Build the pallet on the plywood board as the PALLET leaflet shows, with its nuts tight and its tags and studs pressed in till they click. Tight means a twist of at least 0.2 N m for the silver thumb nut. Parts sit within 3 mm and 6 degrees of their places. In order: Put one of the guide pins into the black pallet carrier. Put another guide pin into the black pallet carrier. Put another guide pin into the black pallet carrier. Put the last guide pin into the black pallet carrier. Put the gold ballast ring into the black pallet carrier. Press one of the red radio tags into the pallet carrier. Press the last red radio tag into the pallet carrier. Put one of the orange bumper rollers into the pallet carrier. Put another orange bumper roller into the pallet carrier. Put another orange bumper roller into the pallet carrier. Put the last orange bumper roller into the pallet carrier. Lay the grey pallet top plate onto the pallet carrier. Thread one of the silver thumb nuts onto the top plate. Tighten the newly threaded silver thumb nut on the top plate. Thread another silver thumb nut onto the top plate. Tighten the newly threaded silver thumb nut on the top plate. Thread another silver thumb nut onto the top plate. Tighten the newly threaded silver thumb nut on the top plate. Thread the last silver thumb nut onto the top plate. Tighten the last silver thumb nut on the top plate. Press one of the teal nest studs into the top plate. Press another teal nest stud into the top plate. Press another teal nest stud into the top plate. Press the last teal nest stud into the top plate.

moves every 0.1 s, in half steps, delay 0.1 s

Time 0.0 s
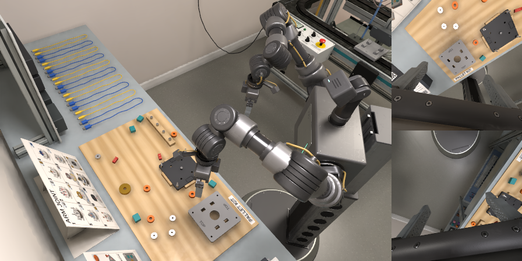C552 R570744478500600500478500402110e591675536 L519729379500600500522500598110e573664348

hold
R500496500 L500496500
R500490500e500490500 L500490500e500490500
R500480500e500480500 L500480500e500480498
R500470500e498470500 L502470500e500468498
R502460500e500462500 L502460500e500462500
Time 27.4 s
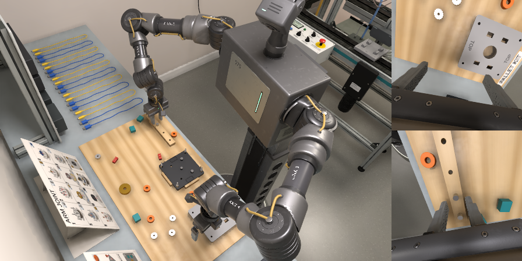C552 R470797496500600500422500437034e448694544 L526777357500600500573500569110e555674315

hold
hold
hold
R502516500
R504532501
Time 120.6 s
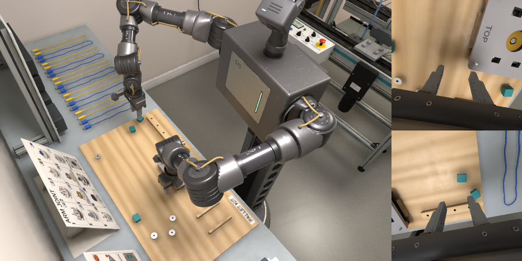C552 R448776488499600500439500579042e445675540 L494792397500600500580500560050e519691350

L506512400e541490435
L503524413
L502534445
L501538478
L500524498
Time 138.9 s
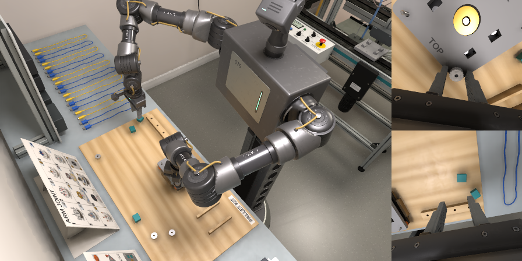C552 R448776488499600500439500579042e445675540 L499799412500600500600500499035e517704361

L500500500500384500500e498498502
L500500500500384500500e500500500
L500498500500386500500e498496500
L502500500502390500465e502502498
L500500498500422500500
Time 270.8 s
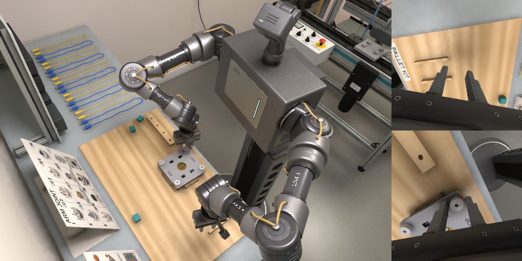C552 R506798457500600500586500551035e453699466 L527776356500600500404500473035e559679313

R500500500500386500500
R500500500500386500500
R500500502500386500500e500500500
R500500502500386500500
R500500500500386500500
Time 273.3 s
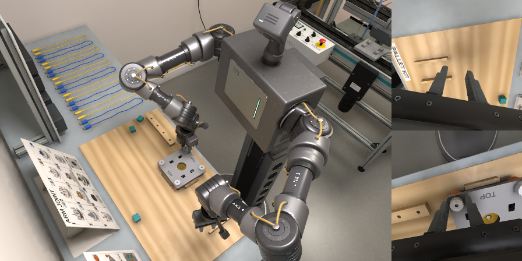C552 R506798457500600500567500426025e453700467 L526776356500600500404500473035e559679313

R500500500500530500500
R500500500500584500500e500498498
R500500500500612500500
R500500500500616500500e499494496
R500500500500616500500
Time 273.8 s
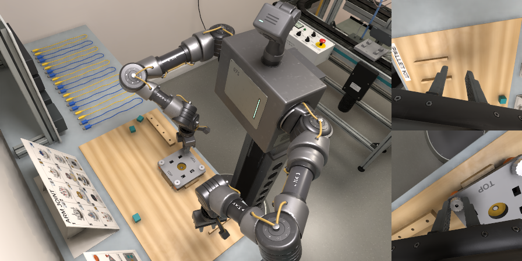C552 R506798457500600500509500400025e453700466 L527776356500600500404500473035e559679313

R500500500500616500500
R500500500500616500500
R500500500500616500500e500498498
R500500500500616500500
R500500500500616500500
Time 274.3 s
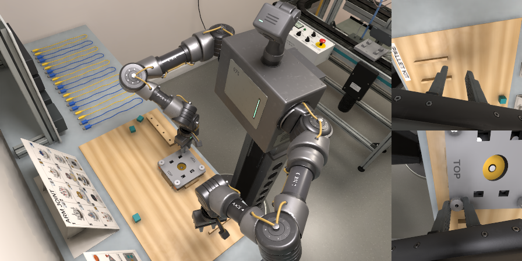C552 R506798457500600500420500440025e453700466 L527776356500600500404500473035e559680313

R500500500500618500500e498500502
R500500500500616500500
R500500500500616500500e502496498
R500500500498616500500
R500500500498616500500
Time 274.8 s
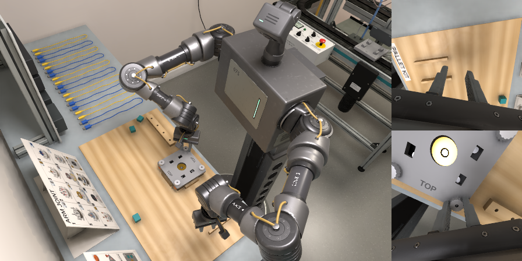C552 R506798457500600500407500537025e453699466 L527776356500600500404500473035e559679313

R500500500500618500500e500500500
R500500500500616500500
R500500500500618500500
R500500500500616500500e500500500
R500500500500616500500
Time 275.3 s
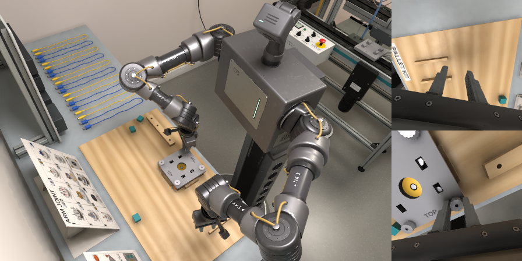C552 R506798457500600500483500599025e453700466 L527776356500600500404500473035e559679313

R500500500500616500500e500496498
R500500500500616500500
R500500500500616500500
R500500500500616500500e500496498
R500500500500616500500
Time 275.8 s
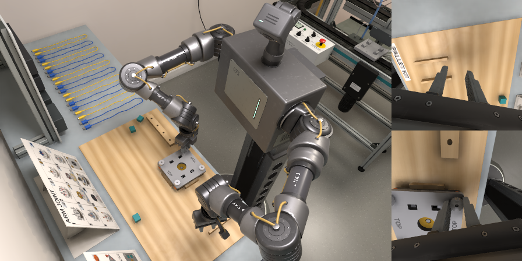C552 R506798457500600500575500566025e453699466 L526776356500600500404500473035e559679313

R500500500500616500500
R500500500500618500500
R500500500500608500500e502498498
R500500500500572500500
hold
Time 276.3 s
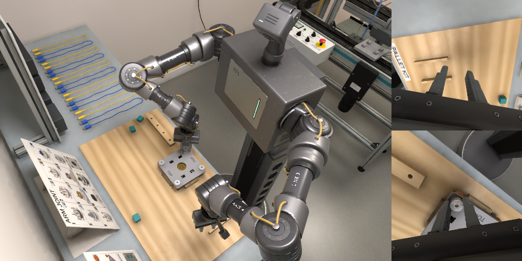C552 R506798457500600500599500485025e453699466 L527776356500600500404500473035e559679313

R500500500500506500500
hold
hold
R500500500500492500514
R500500500500480500511
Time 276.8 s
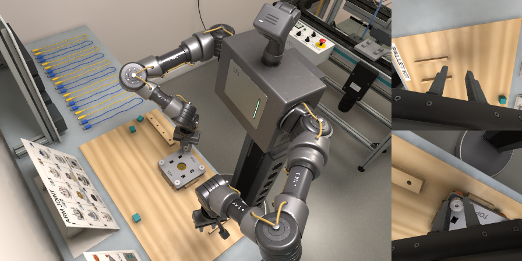C552 R506798457500600500598500479025e453699466 L527776356500600500404500473035e559679313

R500500500500444500500
R500500500500408500500
R500500500500388500500
R500500502500384500500e502498498
R500500502500384500500
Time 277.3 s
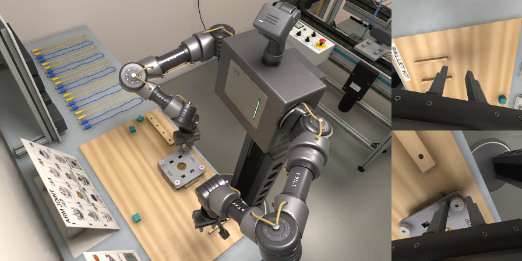C552 R506799457500600500585500553036e453700466 L526776356500600500404500473035e559679313

R500498500500384500500
R500500500500384500500
R500500500500384500500e500498498
R500500500500382500500
R500500500498382500500
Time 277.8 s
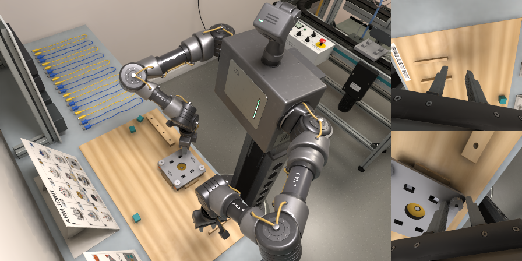C552 R506798457500600500498500600036e453699466 L526776356500600500404500473035e559679313

R500500500500384500500e498500500
R500500500500384500500
R500498500500384500500
R502500500500388500500e500500498
R500500500500414500500
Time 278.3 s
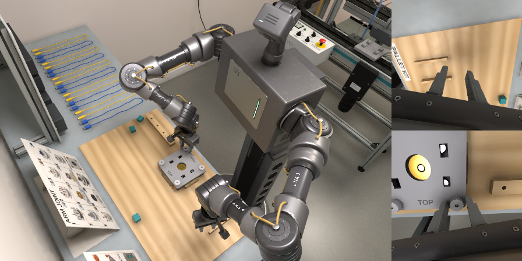C552 R506798457500600500420500560036e453700466 L526776356500600500404500473035e559679313

R500500500500442500500
R500500500500458500500
R500500502500462500500
R500500500500462500500
R500500500500458500500
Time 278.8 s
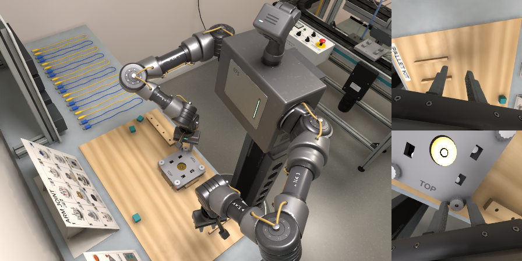C552 R506798457500600500401500511036e453700466 L526776356500600500404500473035e559679313

R500500500500432500500e500496498
R500500500500404500500
R500498500500388500500
R500500500500384500500
R500500502500384500500e498498500
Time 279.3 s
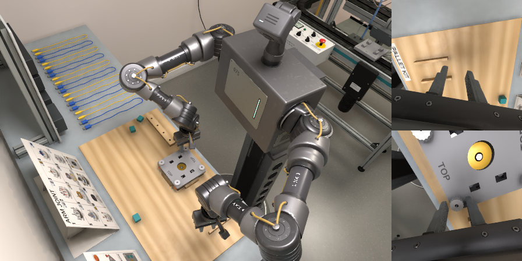C552 R506798456499600500423500436036e453700466 L527776356500600500404500473035e559679313

R500500502500384500500
R500498500500382500500
R500500500500384500500
R500500500502384500500e500498498
R500500500502390500464
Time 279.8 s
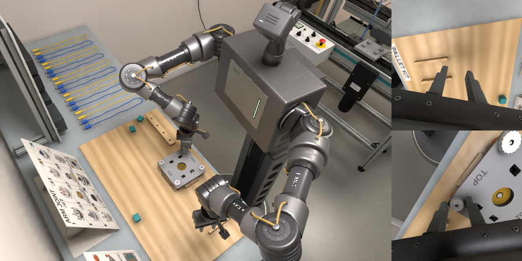C552 R506798457500600500515500401036e453700466 L527776356500600500404500473035e559679313

R500500500500424500500
hold
R500500500500530500500
R500500500500580500500e498496498
R500500500500608500500
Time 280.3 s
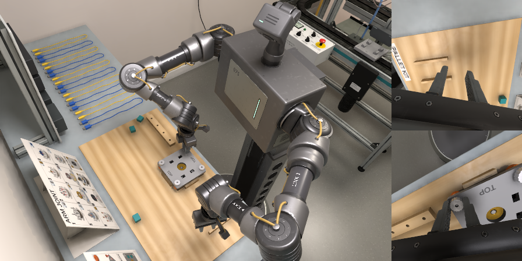C552 R506798457500600500523500403025e453700466 L526776356500600500404500473035e559679313

R500500500500614500500
R500500500500616500500e498498500
R500500500500616500500
R500500500500614500500
R500500500500614500500e500500500
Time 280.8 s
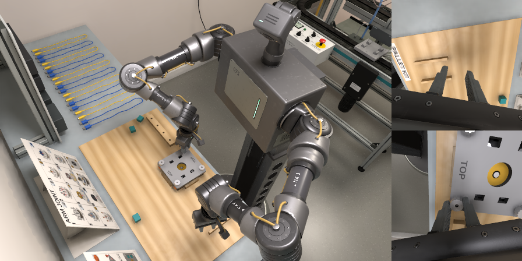C552 R506798457500600500438500421025e453700466 L527776356500600500404500473035e559679313

R500500500500614500500
R500500500500614500500
R500500500500614500500e500496498
R500500502500614500500
R500500502500614500500
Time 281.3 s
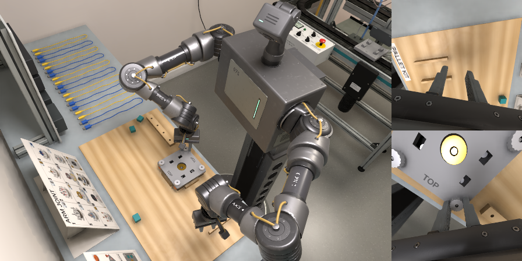C552 R506798456500600500400500510025e453700466 L526776356500600500404500473035e559679313

R500500502500616500500
R500500500500616500500e502498498
R500500500500612500500
R500500500500612500500
R500500500500614500500e504498497
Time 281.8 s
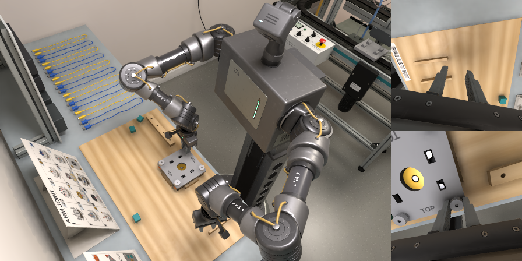C552 R506799457500600500464500593025e453700467 L527776356500600500404500473035e559679313

R500500500500614500500
R500500500500610500500
R500500500500592500500
R500500500500570500500
R500500500500558500500
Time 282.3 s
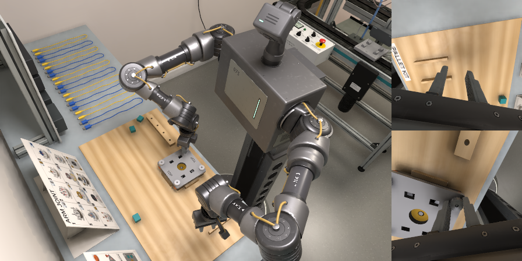C552 R506799457500600500545500589025e453700467 L527776356500600500404500473035e559679313

R500500500500556500500e503496495
R500500500500554500500
R500500500500554500500
R500500500500556500500
R500500500500556500500
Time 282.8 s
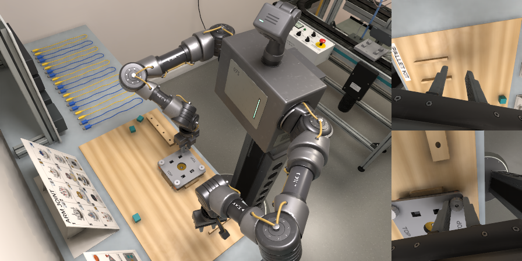C552 R506799457500600500581500559024e453700466 L527776356500600500404500473035e559679313

R500500500500556500500
R500500500500556500500
R500500500500556500500e501496496
R500500500500552500500
R500500500500534500500
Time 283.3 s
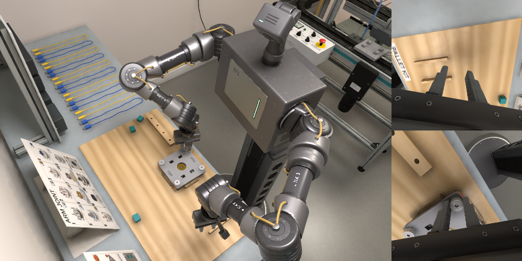C552 R506799457500600500598500520025e453700466 L527776356500600500404500473035e559679313

hold
hold
hold
hold
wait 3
R500502502500522500500
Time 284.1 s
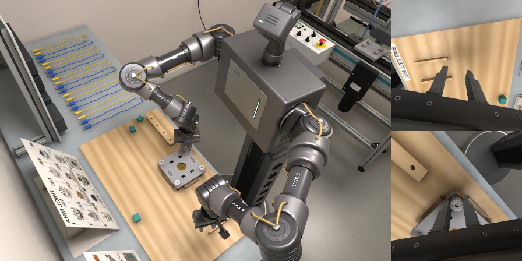C552 R506799456500600500599500510024e453699466 L527776356500600500404500473035e559680313

R500502502500542500500
R500502500500536500500
hold
hold
hold
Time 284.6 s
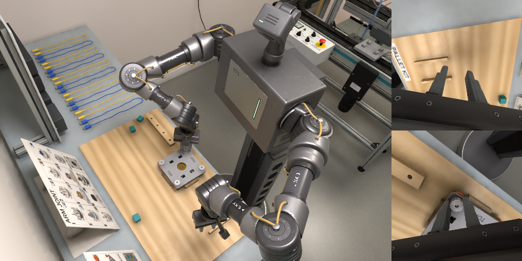C552 R506799457500600500600500491025e453700466 L527776356500600500404500473035e559680313

R500500500500524500500
R500500500500544500500
R500500500500536500500
hold
hold
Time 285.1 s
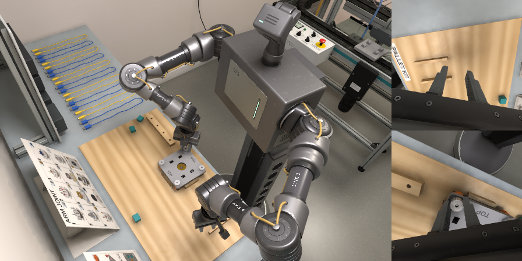C552 R506799457500600500596500471025e453700466 L527776356500600500404500473035e559680313

hold
R500500500500500500515
R500500500500500500511
hold
hold
R496490503
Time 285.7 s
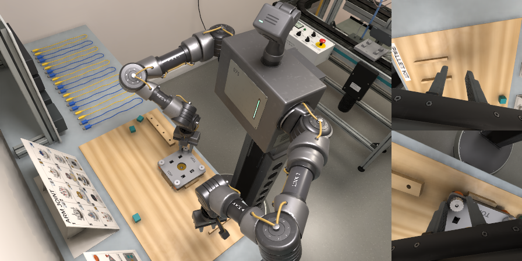C552 R506799457500600500596500470035e453700466 L526776356500600500404500473035e559680313

R493472505500498500500
R470464514500490500500
R438472531500478500500
R410484545500470500503
R397494553500466500500e452488658
